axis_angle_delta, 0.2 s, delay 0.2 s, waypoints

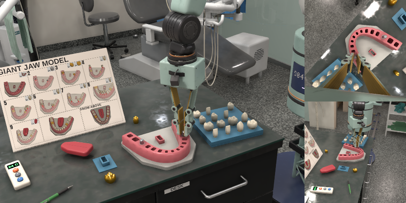R 750 96 77, 0 -1 -100, 58 -81 0, 13. Base. Camera 1235 996 689, -35 -83 -45, -91 42 -6

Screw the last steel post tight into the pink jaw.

position: -0.1 0.0 -0.1; rotation: 0.01 0.00 -1.00 39.0; gripper: 0.8
base: 0.0 0.0 0.0
